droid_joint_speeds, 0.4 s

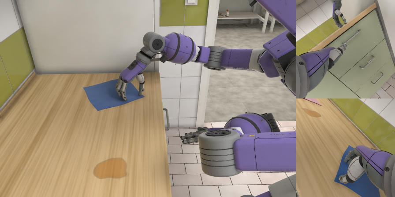R joints 88 55 -35 89 73 -76 -7, 604 -310 895, 0 0 -100, 89 46 0, 49, tips 15 15 124, 21 80 126, 4 79 125, -12 80 122. L joints 111 -10 -120 125 19 -109 125, 325 -135 761, 29 -9 -95, -92 24 -30, 28, tips 55 -104 75, 26 -140 101, 5 -154 102, -18 -145 97. Torso joints 316. Camera 538 534 1418, 0 -84 -54, -100 1 -2

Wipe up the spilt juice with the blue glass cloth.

[-0.01, 0.00, 0.00, 0.01, 0.00, 0.01, 0.00, 0.47, 0.000, 0.000, 0.000, 0.000, 0.000, 0.000, 0.000, 0.002, 0.000, 0.000, 0.000, 0.000, -0.65, -0.05, -0.41, -0.55, -1.01, 0.14, -0.28, 0.71, 0.000, 0.000, 0.000, 0.000, 0.000, 0.000, 0.000, 0.000, 0.000, 0.000, 0.000, 0.000, -0.001]
